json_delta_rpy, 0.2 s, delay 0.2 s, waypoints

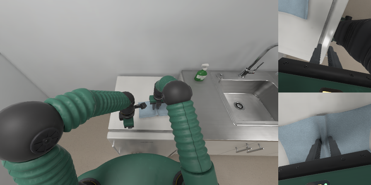R 544 -165 14, 0 0 -100, 5 -100 0, 24. L 370 29 153, 0 0 -100, -100 -4 0, 20. Camera 106 -5 818, 59 -4 -80, -7 -100 0

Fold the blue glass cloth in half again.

{"right": {"position": {"x": 2.8, "y": -0.1, "z": -2.5}, "rotation": {"roll": -0.1, "pitch": 0.0, "yaw": 0.1}, "grip": 0.07}, "left": {"position": {"x": 1.3, "y": -0.1, "z": -0.2}, "rotation": {"roll": 0.0, "pitch": 0.1, "yaw": 0.0}}}
